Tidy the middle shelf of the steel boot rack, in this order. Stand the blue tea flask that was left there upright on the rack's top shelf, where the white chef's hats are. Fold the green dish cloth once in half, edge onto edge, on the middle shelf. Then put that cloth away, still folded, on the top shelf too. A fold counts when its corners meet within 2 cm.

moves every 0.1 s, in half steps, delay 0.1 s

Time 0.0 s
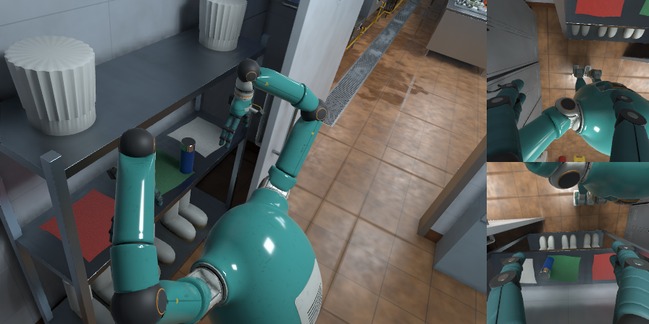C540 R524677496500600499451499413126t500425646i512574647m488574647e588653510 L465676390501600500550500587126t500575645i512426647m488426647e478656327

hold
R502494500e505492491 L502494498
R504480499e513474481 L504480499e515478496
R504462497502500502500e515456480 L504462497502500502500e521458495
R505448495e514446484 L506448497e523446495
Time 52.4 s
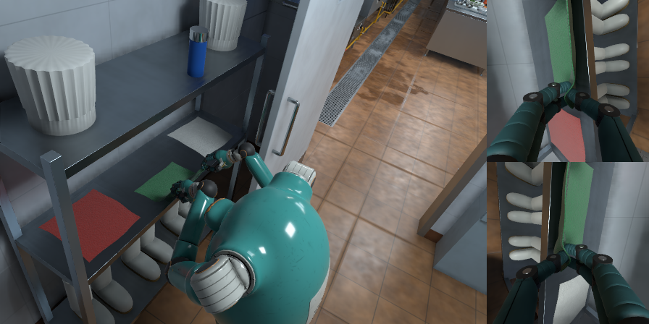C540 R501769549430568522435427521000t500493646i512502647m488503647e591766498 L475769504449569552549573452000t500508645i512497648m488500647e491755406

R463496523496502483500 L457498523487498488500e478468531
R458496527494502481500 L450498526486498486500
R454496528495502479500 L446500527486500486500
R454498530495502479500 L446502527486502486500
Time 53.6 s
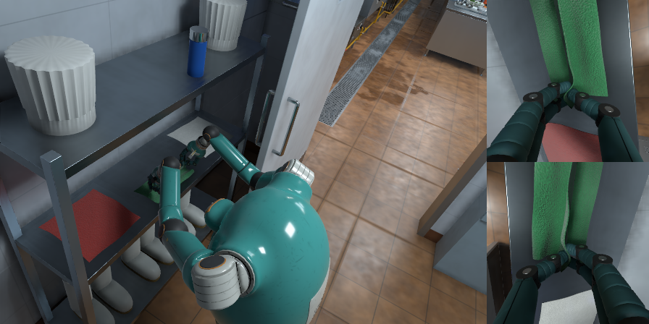C540 R475780563458590513415456529000t500493646i512502647m488503647e558752518 L448781519469588536558547434000t500508645i512497648m488500647e483730425

R475530521501500494500 L466536510505508505500
R484524516 L475526507505506505500
R492514511 L484516500
hold
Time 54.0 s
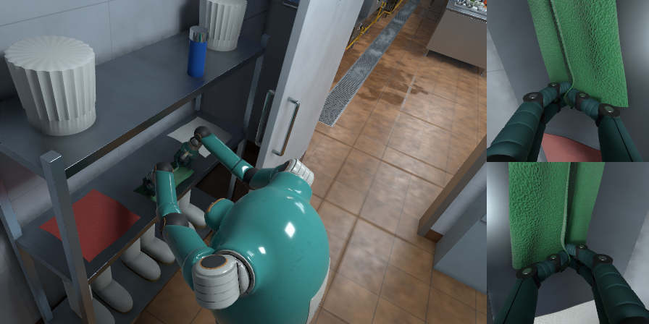C540 R470786566461591513414459529000t500493646i512502647m488503647e554750519 L443787522469586541554551433000t500508645i512497648m488499647e483727427

L493506495
hold
hold
R501500506t500524486 L492502497t500476486i500521488
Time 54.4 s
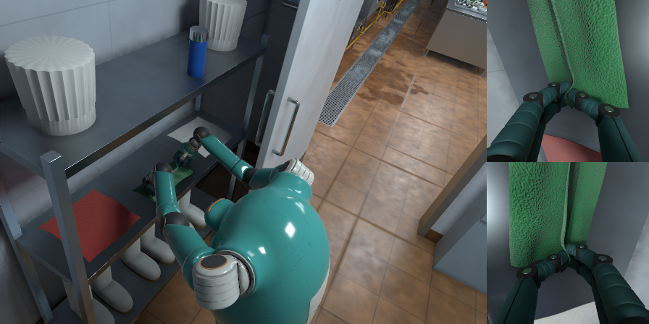C540 R470787566461591513414459529000t500493646i512502647m488503647e553750519 L443787522469586541554552433000t500508645i512497648m488499647e483727427

R497500506t500515491i500488493m500489493 L492502499t500485491i500512492m500510493
R495500507t500498497i500506497m500506498 L490500501t500502497i500495497m500492498
R493498509t500486500i500516499m500517500 L488500500500500502500t500514500i500484499m500484499
R491496509t500483501i500519499m500519500 L488498502501500504500t500517501i500481499m500480500
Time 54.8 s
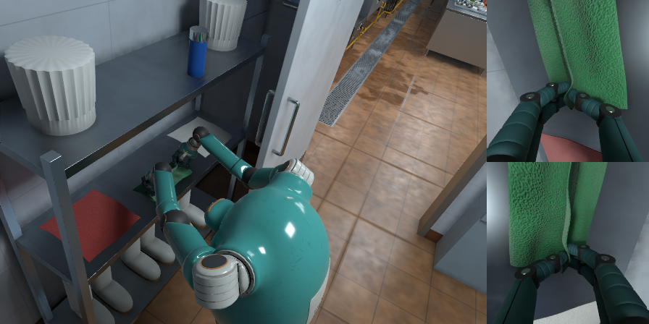C540 R469786567461591513414459529001t500490644i512508646m488508646e552749519 L441787522468586541554552433001t500510644i512492646m488493645e483725428

R487498506i500517501m500516501 L491496507505500505500t500515502i500483500m500482501
R485498506t500494500i500508500m500508500 L491494509507500505500t500506501i500492500m500490501
R483496508t500499500i500502500m500502500 L489496509507500505500m500497500
R481496508 L487496510509502507500
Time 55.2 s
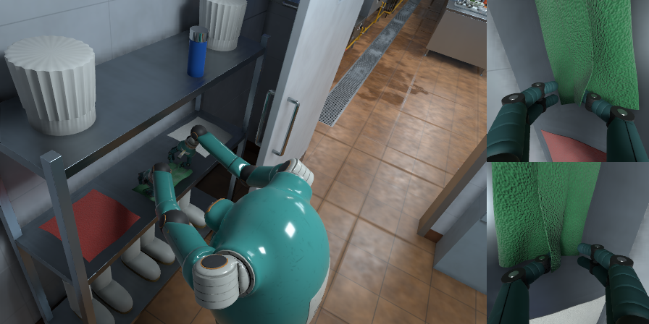C540 R466786569461591513414459529029t500477645i512523646m488522646e549747520 L439786524465583544552556436030t500524646i512477646m488477646e483725428

R481498510 L485496510509500507500t500499500i500501501
R481498510 L485496510509500507500
R483498510 L485496510509500507500m500500501
R483500510 L483500508509500507500
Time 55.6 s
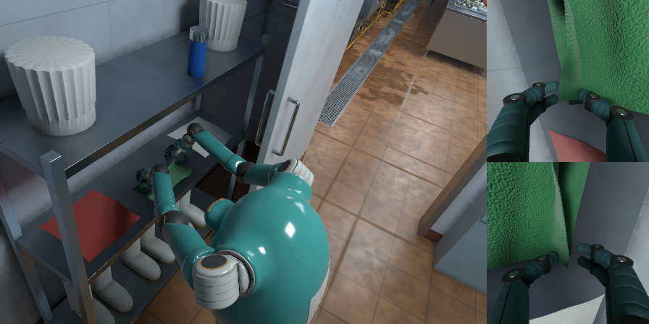C540 R462785571461591513413459529028t500477645i512522646m488522646e545744521 L436784526461577550548563439028t500523646i512478647m488478646e482726427

R482498512 L483500508509500507500
R480496512 L483496508511500509500
R480494512 L483494508513500510500
R482492512501500506500 L483494508513500510500
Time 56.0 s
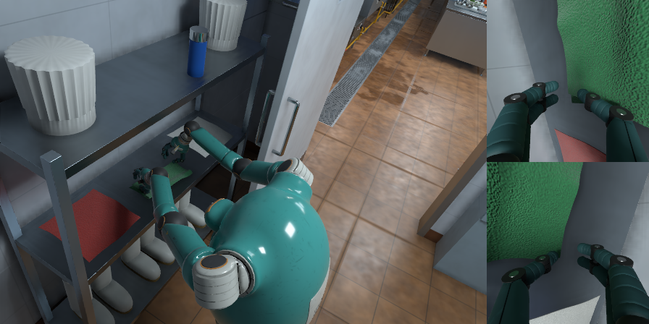C540 R457785573461591513413459528028t500477645i512522646m488522646e540739521 L432784528456571556544571445028t500523646i512478647m488478647e482727426

R482488512503500510500 L483488510513500510500
R487486510505502511500 L485484510509500507500
R485478508505500511500 L487480508
R492472503504500513500 L489474507500500500500
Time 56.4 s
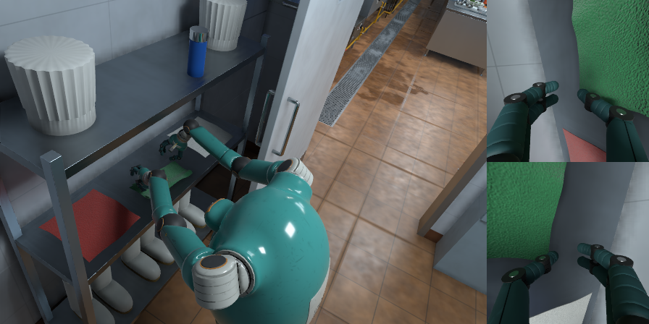C540 R454781575454588516417452528028t500477645i512522646m488522646e540739522 L428780530453565560540576449028t500523646i512478647m488478647e481727426

R500466500506500517500 L496468503495500495500
R511466493506500519500 L504464497491496493500
R520462488507498521500 L513462494491492493500
R528466484507498521500 L522468487495488495500
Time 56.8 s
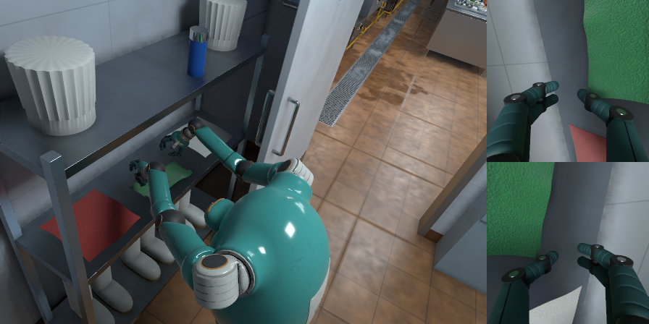C540 R455773574443580519424440525028t500477645i512522646m488522646e547745521 L429773530454570555545572447028t500523646i512478647m488478647e480724427

R535472480506498519500e549542480 L529472482498488498500
R533480478504498515500 L531480480500488500500
R529486482503498510500 L526484483500488500500
R517494490501498504500 L517492490
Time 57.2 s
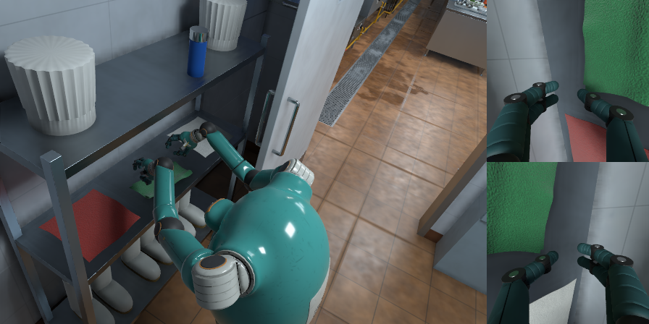C540 R462768571434572521431431522028t500477645i512522646m488522646e557753517 L435768526450570551550571450028t500523646i512478647m488478647e480731423

R506498497
hold
hold
R498510500499500496500 L499510504500506500500
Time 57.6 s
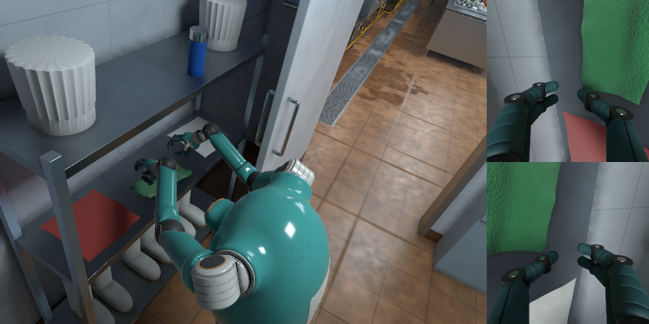C540 R463768570434572521432430522028t500477645i512522646m488522646e558753517 L436768525450571550550571451028t500523646i512478647m488478647e480731423

R496520501497500492500 L499520506498514500500
R494530501496502487500 L497530508498520498500
R494536501494502485500 L497534510498522498500
R494538501494502483500 L497538510496524497500
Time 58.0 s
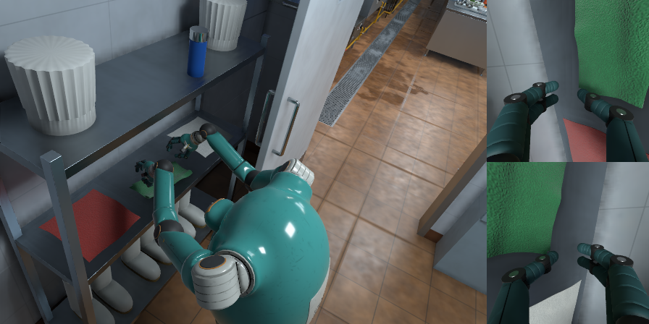C540 R462774570440578519426437524028t500477645i512522646m488522646e555751517 L436774527457572555544570444028t500523646i512478647m488478647e480731422

R496536501494502483500 L496536512498526500500
R496536501496502483500 L495534509498522500500
R494532501496500485500 L497532508498518498500
R496528499497500492500 L499526506500514498500
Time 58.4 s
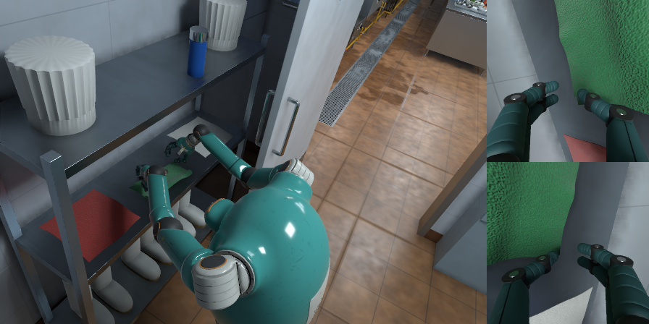C540 R461782570450585517419447527028t500477645i512522646m488522646e550748519 L435781529467573560535569436028t500523646i512478647m488478647e479728424

R498526500499500496500 L499526504502510500500
R500526500 L500524502504506503500
R498520502500500498500 L500520500504502503500
hold
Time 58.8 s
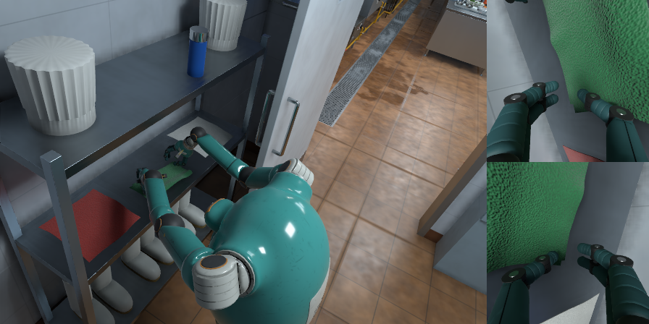C540 R461787570452586516418449527028t500477645i512522646m488522646e549748518 L435786530469571563531571436027t500522645i512478647m488478647e480727425

hold
R500504500 Lt500503501
L500504500t500504501
Rt500497501
R498504500 L498502498t500505501
L495502495t500506501
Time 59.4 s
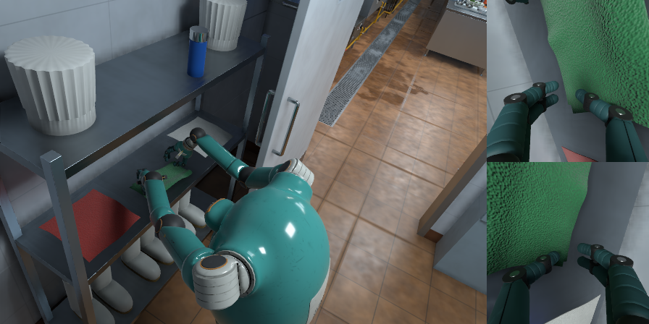C540 R461787570453586516418450527026t500479645i512522646m488522646e549748518 L435786530469571563531571436025t500520645i512478647m488478647e480728425

Rt500496501 L493502491
L491502489t500506502
R500506500 L491504489
Rt500495502 L491504489t500506502
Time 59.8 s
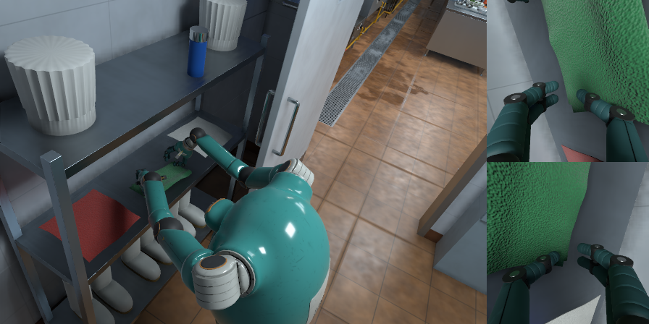C540 R461787570453586516418450527026t500479645i512522646m488522646e549748518 L434786528469571564531571437027t500522645i512478647m488478647e479730423

R500504502t500494502 L491504491
L491506491
Rt500493502 Lt500506501
hold
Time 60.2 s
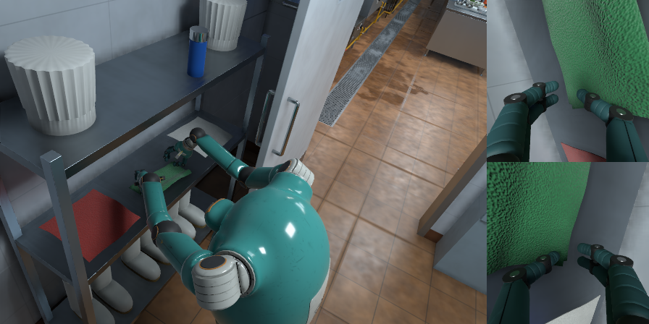C540 R461787570452586516418450527026t500479645i512522646m488522646e549748518 L433786527469571564531571437027t500522645i512478647m488478647e478732421

Rt500493502
Rt500493502 Lt500507502
Rt500492502
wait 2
Rt500492502
hold
L497506496t500507502
R504506501t500492502 L501506494498496500500
R506506499t500491502 L507506491498494500500t500507501
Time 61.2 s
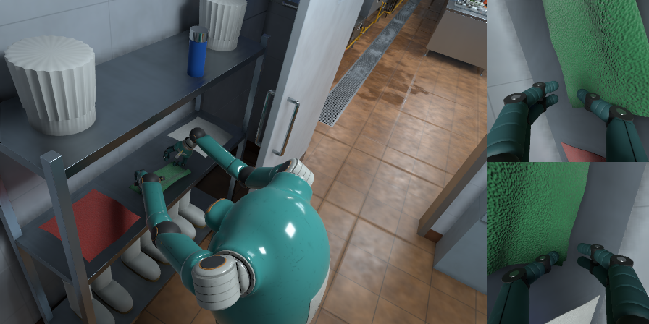C540 R460787570452586516418449527027t500478645i512522646m488522646e549748518 L433785527469570564531571437028t500523646i512478647m488478647e478732421

R508506497 L516506486496492499500
R510506497 L522506483496488497500t500508501
R513506496498498500500t500492502 L527506481496486497500e506526483
R513506496 L529504482494486497500
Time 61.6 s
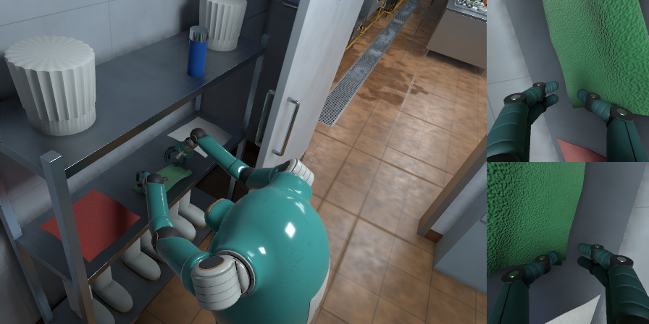C540 R462787569452586516418449527028t500477645i512522646m488522646e550749518 L437786525466572561536570438028t500523645i512478647m488478647e479738418

R510500497500498500500 L526500483494488497500
R510494497 L520494486496488497500
R510482497501500504500 L511482489498490500500
R510472497503500508500t500496501 L507472493500490500500t500503501
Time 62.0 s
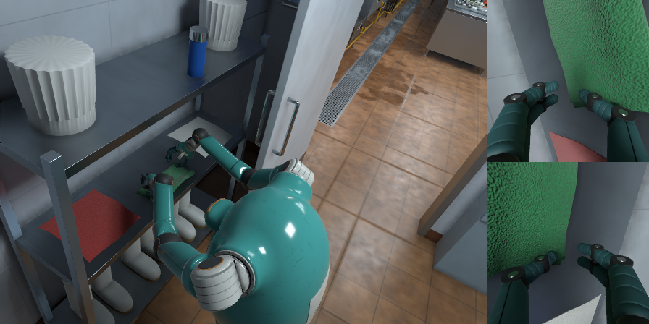C540 R464786568452586515418449526033t500472647i512522646m488522646e553751518 L442785522462574556543567440033t500528646i512478647m488478647e481741416

R517466490504500513500t500502499 L513468494502488502500t500497500
R529470480506500515500t500506498 L521470493502488502500t500494499
R538472473506498519500t500506498 L530472490504486503500t500494499
R542470471507498523500t500505499 L532472488504484503500
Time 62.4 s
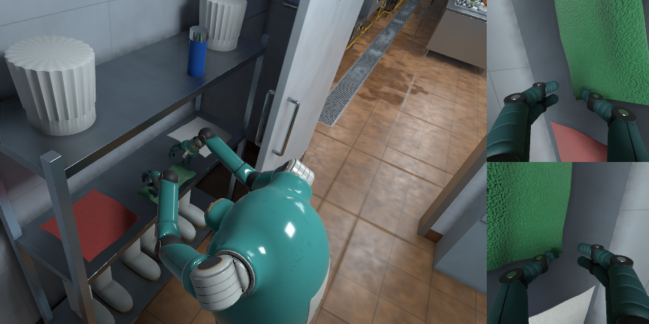C540 R468778566443580519424440524032t500473646i512522646m488522646e562756515 L445778520457573553546569444031t500526646i512478647m488478647e483743415

R538474475507500521500 L530476488504484503500
R529480480504500515500 L521482491502488502500
R516490488501500508500 L513492496502494502500
R504498497 L504498499
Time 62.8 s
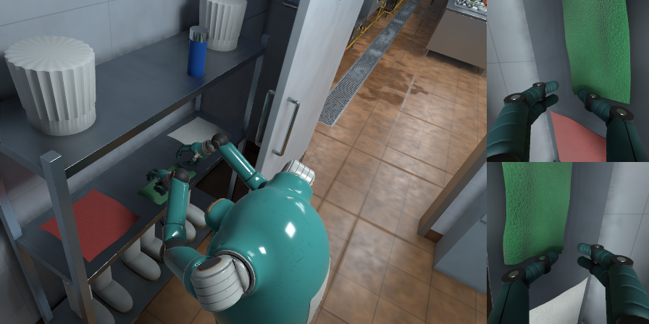C540 R476773561433571522432430521028t500477645i512522646m488522646e572761510 L451773518450571550550571450029t500523646i512478647m488478647e487745415

hold
R500500500
hold
hold
R500504500 L500502500
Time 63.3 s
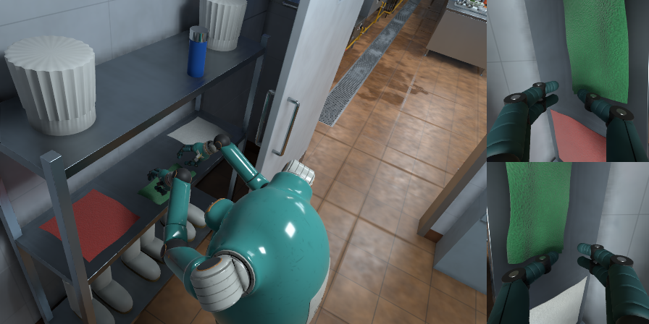C540 R476772561432571522433429522028t500477645i512522646m488522646e572761510 L451773518450570550550571451029t500523646i512478647m488478647e487745415

L500504500
hold
L500502500
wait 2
R515504492t500491500i500509500m500509500 L514504488t500507500i500492500m500492500
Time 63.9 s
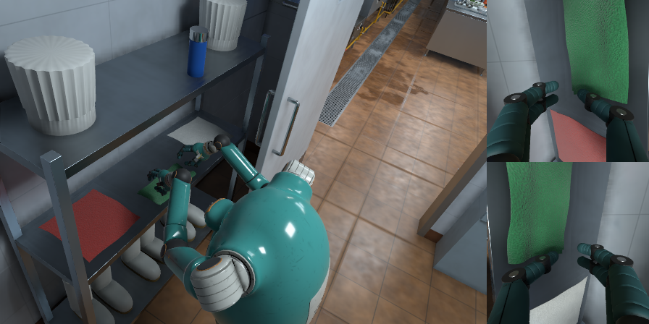C540 R476773561433571522433429522028t500477645i512522646m488522646e572761510 L451773518450570550550571450029t500523646i512478647m488478647e487745415

R532510484t500482500i500517500m500517500e527514479 L528508473t500516500i500484500m500484500
R550514476t500480500i500519500m500520500 L539514461t500520500i500480500m500480500
R556518471i500514500 L546518456500498500500
R556538471500498500500 L548538456
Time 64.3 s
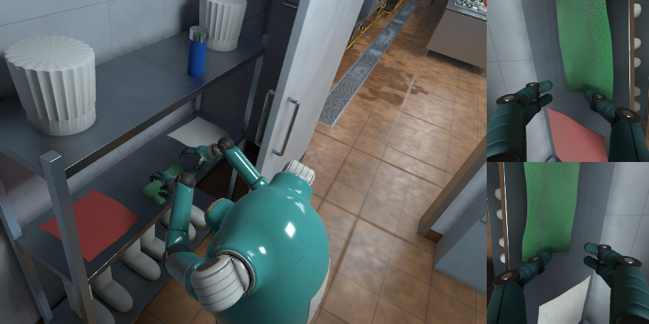C540 R484775557433571522433429522061t500460646i512538646m488538647e581764504 L457775512450570551550571450060t500539646i512463647m488462647e490753408

R550556476 L541556461
R530566488 L523566477
R508566497 L507566493e504512484
R496560503 L494560503
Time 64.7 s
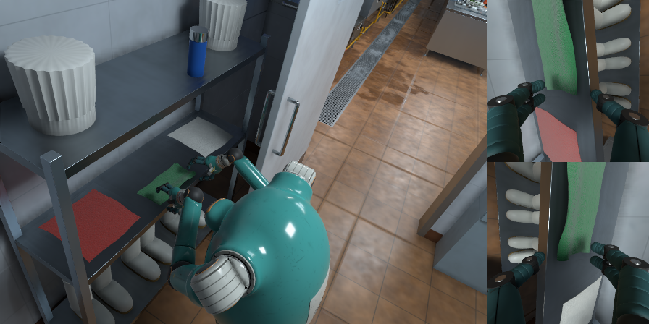C540 R492786553432570521433429521070t500456645i512543646m488543646e589767497 L464787505449570550550571451070t500544646i512457647m488457647e494759402

R491550505 L489550505
R491536505 L491536505
R494526503 L493528505
R496520503 L495522505
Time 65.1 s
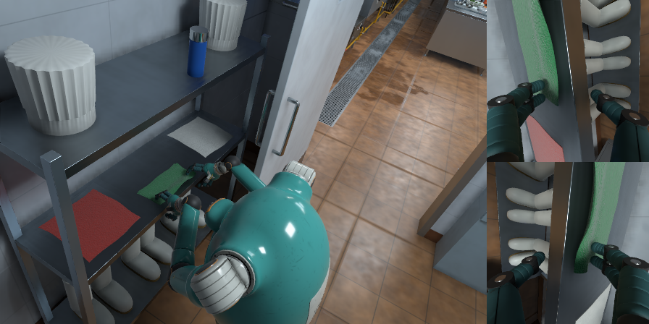C540 R491796554432570521433429521070t500456645i512543646m488543646e588768496 L463797506449570550550571451070t500544646i512457647m488457647e494758402

R496516503 L496516503
R498512502 L498512500
Lm500502500
Rm500497500 Li500503500m500504500
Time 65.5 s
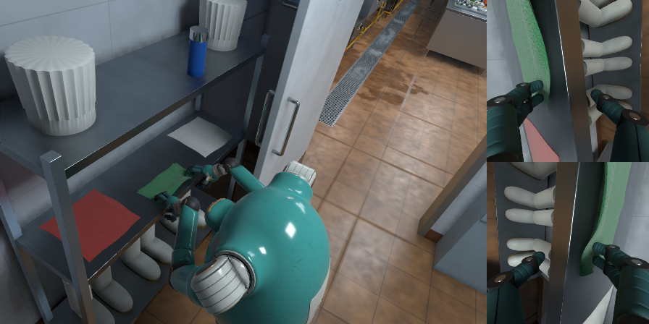C540 R490798555432570522433429521072t500456645i512545646m488546646e587768496 L462799507449570551550572451073t500544646i512455647m488454647e494758403

Ri500497500
R500506498i500497501m500495501 L498506498i500504500m500505500
R507504495i500496501 L507504495i500505500m500506500
R515502490m500494501 L515504490
